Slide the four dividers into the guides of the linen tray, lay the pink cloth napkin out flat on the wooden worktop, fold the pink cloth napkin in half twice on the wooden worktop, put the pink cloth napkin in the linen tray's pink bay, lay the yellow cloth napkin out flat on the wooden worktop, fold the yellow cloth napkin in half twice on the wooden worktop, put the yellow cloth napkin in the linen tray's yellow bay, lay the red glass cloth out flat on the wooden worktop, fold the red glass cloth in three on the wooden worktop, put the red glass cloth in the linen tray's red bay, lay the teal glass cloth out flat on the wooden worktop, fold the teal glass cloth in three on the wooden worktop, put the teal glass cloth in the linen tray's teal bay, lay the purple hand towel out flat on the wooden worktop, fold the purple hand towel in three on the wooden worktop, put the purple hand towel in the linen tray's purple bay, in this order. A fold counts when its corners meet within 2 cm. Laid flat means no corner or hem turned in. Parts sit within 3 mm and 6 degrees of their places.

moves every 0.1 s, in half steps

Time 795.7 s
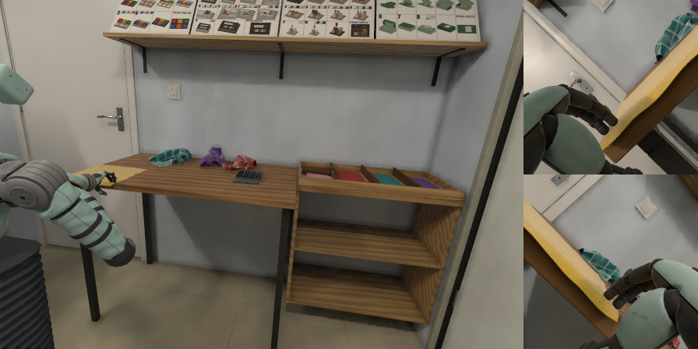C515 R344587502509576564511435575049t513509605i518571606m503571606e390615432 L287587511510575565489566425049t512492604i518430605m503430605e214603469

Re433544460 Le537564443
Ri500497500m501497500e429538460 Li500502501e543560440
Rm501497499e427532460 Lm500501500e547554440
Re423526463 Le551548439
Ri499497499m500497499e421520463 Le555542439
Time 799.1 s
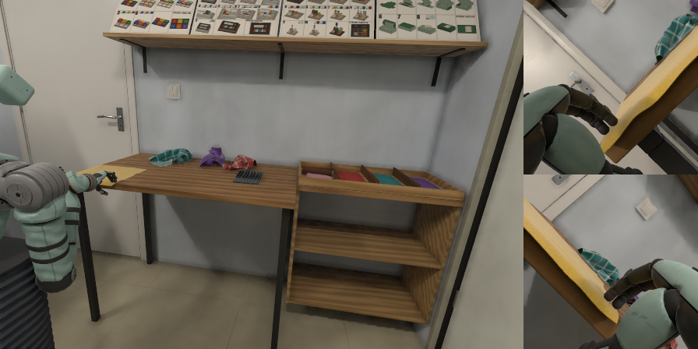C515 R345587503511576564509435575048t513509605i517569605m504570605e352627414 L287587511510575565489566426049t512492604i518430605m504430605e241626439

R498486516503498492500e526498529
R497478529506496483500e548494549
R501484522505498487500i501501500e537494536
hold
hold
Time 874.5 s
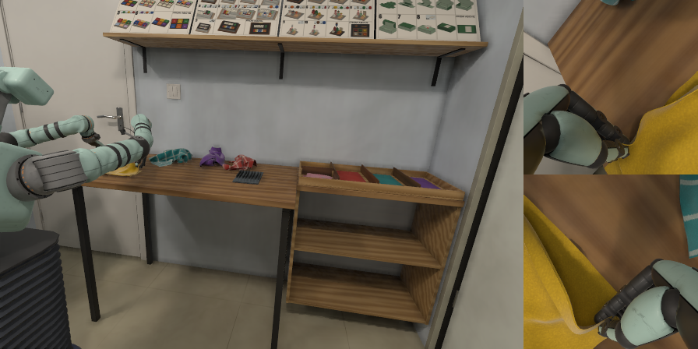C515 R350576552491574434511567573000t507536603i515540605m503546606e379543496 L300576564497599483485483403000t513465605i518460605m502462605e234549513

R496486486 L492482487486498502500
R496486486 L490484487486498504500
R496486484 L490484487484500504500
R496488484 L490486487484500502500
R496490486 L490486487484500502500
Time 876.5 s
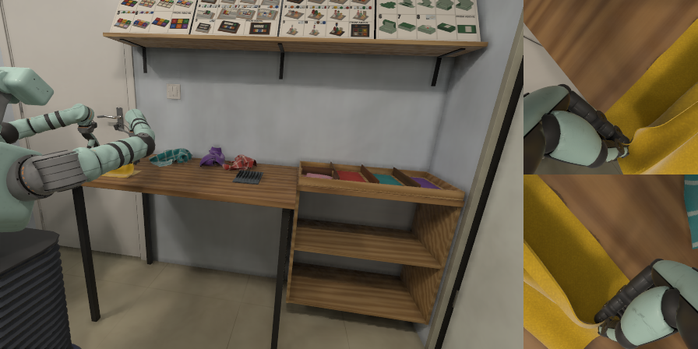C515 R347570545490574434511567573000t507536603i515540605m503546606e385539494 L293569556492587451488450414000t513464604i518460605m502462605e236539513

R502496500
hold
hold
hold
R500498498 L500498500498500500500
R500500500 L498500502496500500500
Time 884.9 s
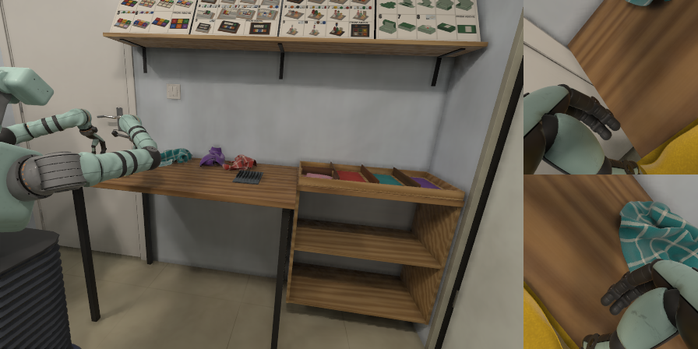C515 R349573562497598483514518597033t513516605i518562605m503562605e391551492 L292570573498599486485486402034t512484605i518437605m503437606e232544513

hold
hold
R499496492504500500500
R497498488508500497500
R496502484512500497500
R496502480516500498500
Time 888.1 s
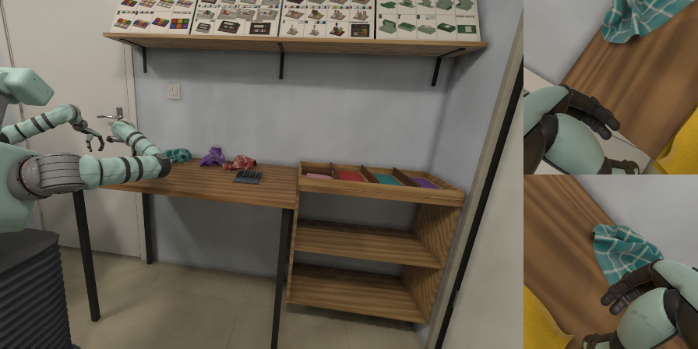C515 R353570557502599515514485598033t513516605i518562605m503562605e404556484 L290563573504600493451495413035t512484605i518437605m503437606e225548511

R514478468502500500500 L491496495507532489500
R516480468504500500500 L489498495507532491500
R517480470 L489496493505534491500
R517480472502500500500 L491498495505534491500
R515480470 L491500495505532489500
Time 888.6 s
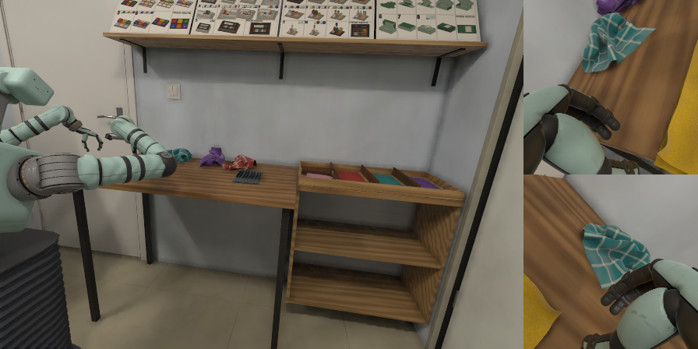C515 R357565549502598518514482597033t513516605i518562605m503562605e411554479 L287563572511599496426505432035t512484605i518437605m503437606e221553510

R514480468502500498500 L491498495507532489500
R515478470 L491498495507532491500
R515478470502500500500 L491498495505532491500
R515480470502500500500 L489500495505532491500
R517480470502500500500 L489500495507532491500
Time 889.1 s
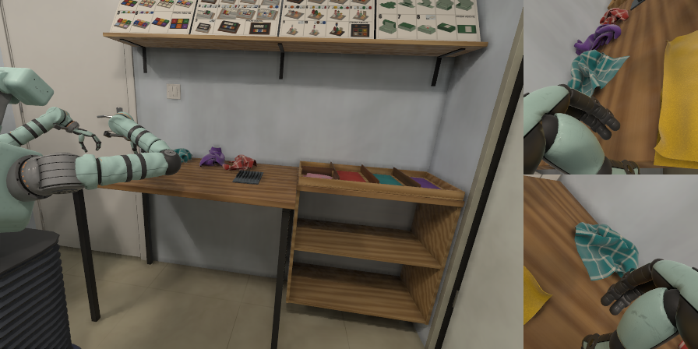C515 R361560542503598520513480597033t513516605i518562605m503562605e416550474 L285563572519598497410516459035t512484605i518437605m503437606e221557510

R516480468502500500500 L491498495507532491500
R514480468502500500500 L491498493505532491500
R514480468502500500500e514496484 L489498495505532491500
R513478470502500500500e512496484 L491498495507532491500
R515480472502500500500 L492498497507532491500
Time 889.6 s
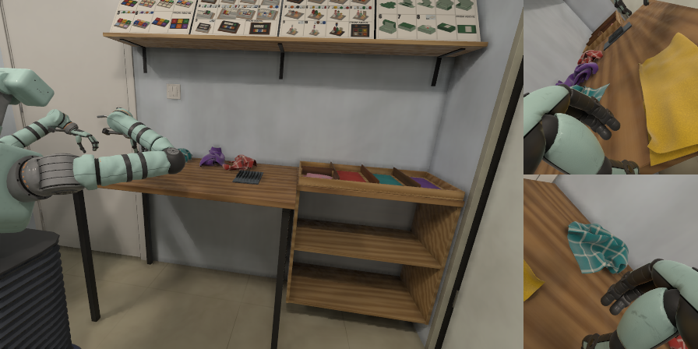C515 R366555534503597522513477597033t513516605i518562605m503562605e422547468 L283564571527596496404526489035t512484605i518437605m503437606e225558511

R515478470504500500500 L489498495505532491500
R515480472 L491500493505532491500
R513482474502500500500 L491498495507532493500
R510484479 L494498497505526495500
R508486481 L494498497503518496500
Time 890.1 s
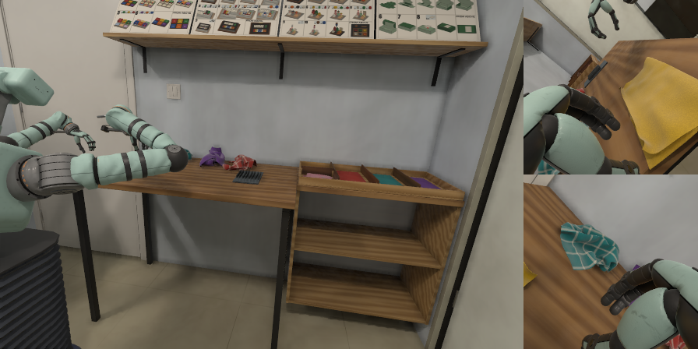C515 R369551527503597525513475596033t513516605i518562605m503562605e426543461 L280564571533594492408534519035t512484605i518437605m503437606e233552513

R505492487 L495496495502510498500
R501496494
hold
hold
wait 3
L499498492
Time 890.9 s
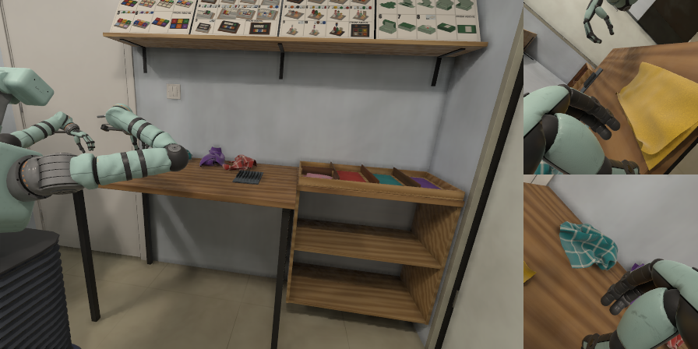C515 R370550526503597525513475596033t513516605i518562605m503562605e427542460 L280564571533594491409534523035t512484605i518437605m503437606e235550514

hold
hold
hold
hold
L497496492 B501500500
L495496491 B503499500
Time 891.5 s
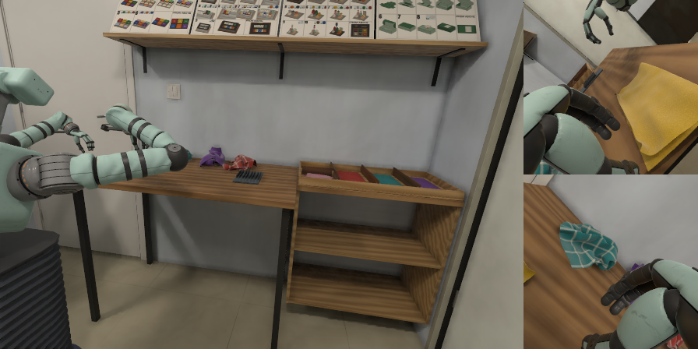C515 R370550526503597525513475596033t513516605i518562605m503562605e427542460 L280564570533594492409534523035t512484605i518437605m503437606e234551514

L495498489 B504498500
L495500489 B505498500
L492496485 B506497500
L490496481 B507497500
L489498479 B508496500
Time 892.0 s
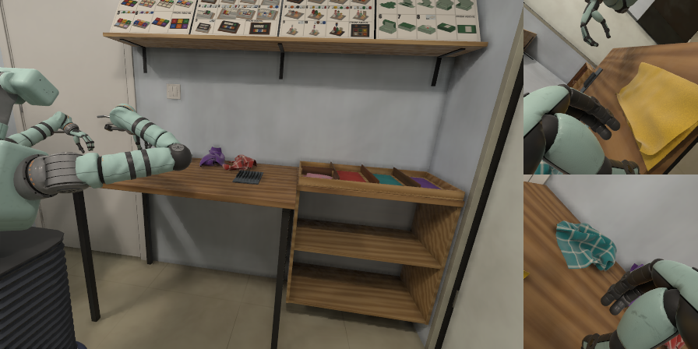C515 R372550529503597525513475596033t513516605i518562605m503562605e429542463 L280564570533594492409534523035t512484605i518437605m503437606e231555515

L487498479 B509496499
L489496479 B510495499
L485496476 B511495500
L485498474 B512495500
L483498474 B512494500
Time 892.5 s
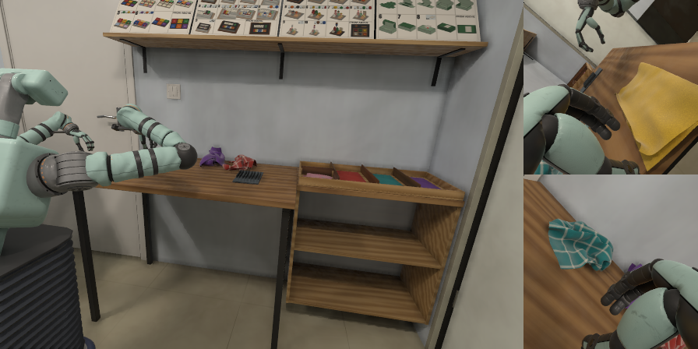C515 R376550534503597525513475596033t513516605i518562605m503562605e432542468 L280564570533594492409534523035t512484605i518437605m503437606e227560518

L483498474 B513494500
L483496472 B514494499
L482498470 B514494499
L482498470 B514493500
L482496470 B515493500
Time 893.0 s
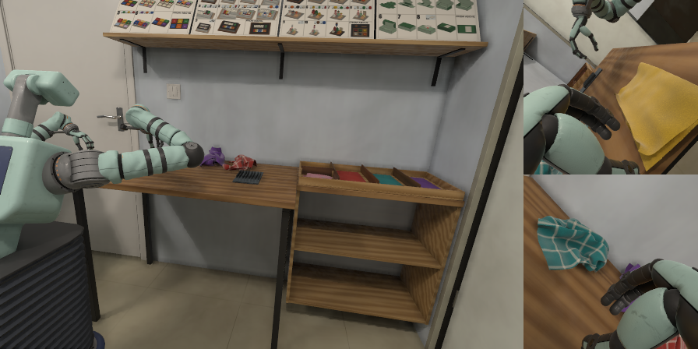C515 R381550541503597525513475596033t513516605i518562605m503562605e437542474 L279564570533594492409534523035t512484605i518437605m503437606e223564521

L482496470 B515493500
L480498470 B515493499
L480498468 B515493499
L480496468500498500500 B515494500
L482496470 B515494500
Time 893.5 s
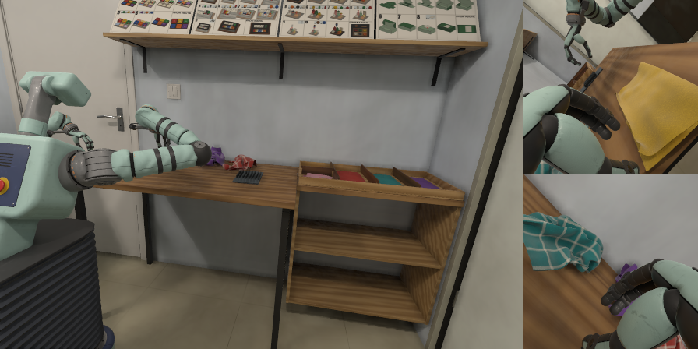C515 R386550549503597525514475596033t513516605i518562605m503562605e442542482 L279564569533594492409534523035t512484605i518437605m503437606e220566523

L481498472 B515493500
L483498472 B514493500
L485496472 B513494499
L485496474 B513494499
L485498474 B513494500
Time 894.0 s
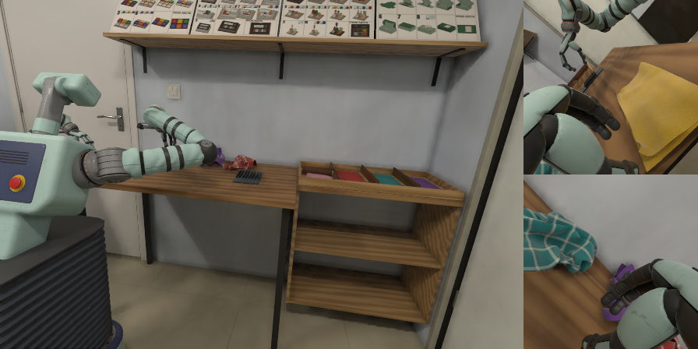C515 R391550556503597525514475596033t513516605i518562605m503562605e447542489 L280564569533594492409534523035t512484605i518437605m503437606e218568525

L485498478 B512495500
L487496479 B510496500
L487496479 B509496500
L487496479 B509496500
L492498483e500510496 B508496500
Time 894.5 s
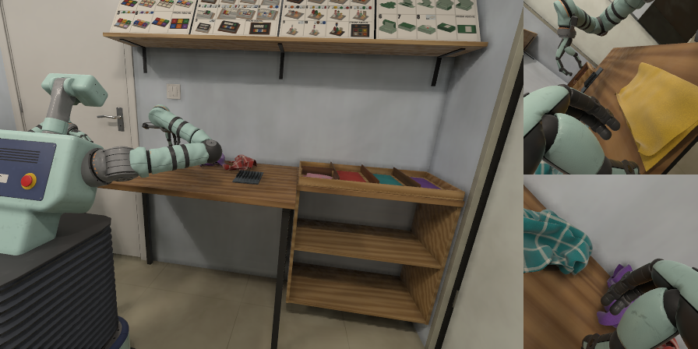C515 R394550561503597525514475596033t513516605i518562605m503562605e450542494 L279564569533594492409534523035t512484605i518437605m503437606e216568526

L492498487e508520501 B507497499
L494496487e517528506 B505498499
L495498491e521530510 B504498500
L495498493e519522508 B503498500
L497498494e508508503 B502499500
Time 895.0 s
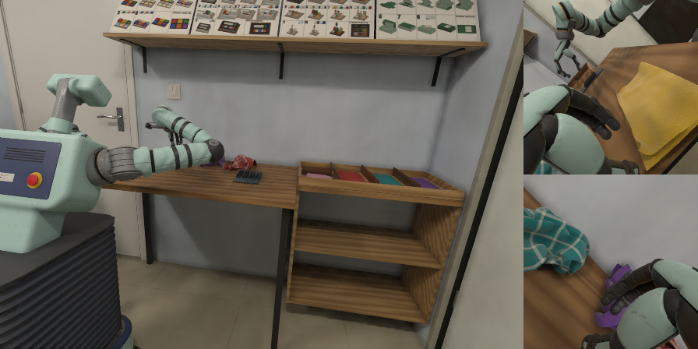C515 R396550563504597525514475596033t513516605i518562605m503562605e452542497 L280564570534594492409534523035t512484605i518437605m503437606e221574529

Le502500502
hold
L500496498
hold
hold
L503504496500500496500t501501500
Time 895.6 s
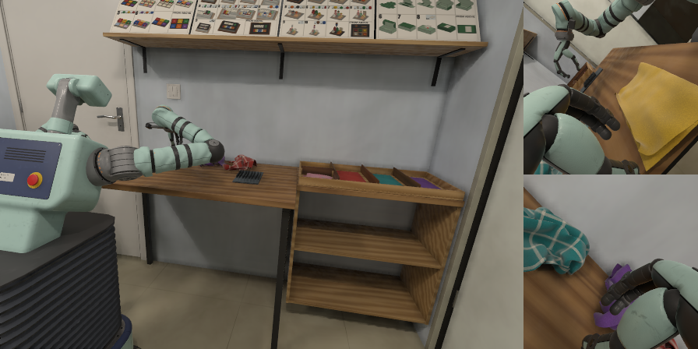C515 R396550563504597525514475596033t513516605i518562605m503562605e452542497 L279564570533594492409534523035t512484605i518437605m503437606e221574529

L505512493499500490500t501502500i500498500m500499500
L507518493496500484500
L509520495496498482500t500502500m500498500
L511524495496498480500i500499500
L511526493493500479500t500502500i500498500m500498500
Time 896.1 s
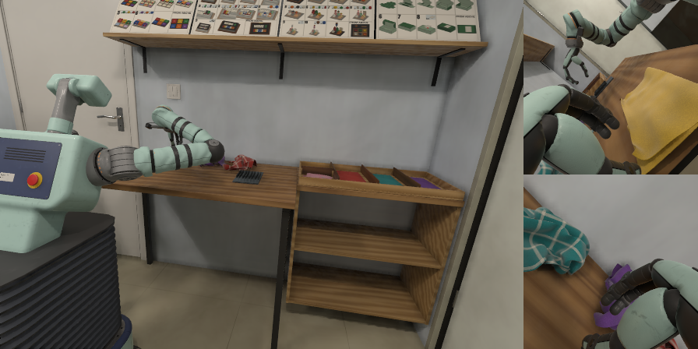C515 R396550563503597525514475596033t513516605i518562605m503562605e452542497 L282570568547588489415548521039t513486605i518435605m503435606e223584526

L511524491493500479500
L511524491496500480500t500502500i500498500m500498500
L511524493496500480500
L509526495496498480500
L510526497496498480500
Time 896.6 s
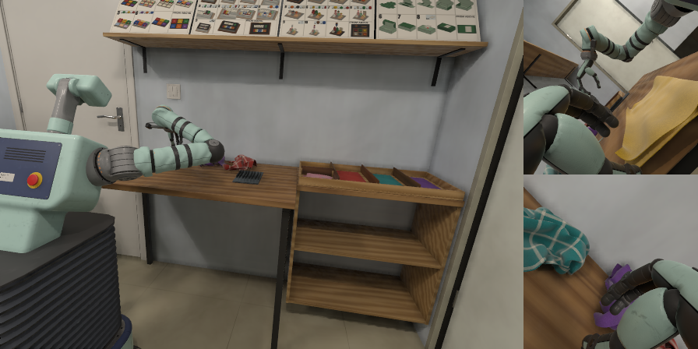C515 R396550563503597525514475596033t513516605i518562605m503562605e452542497 L285577567563576485426565517043t513488605i518433605m503433606e228596520

L508526499496498482500e531536488
L506526501496498484500
L504524502496498486500
L504520502499500488500
L504516502499500492500
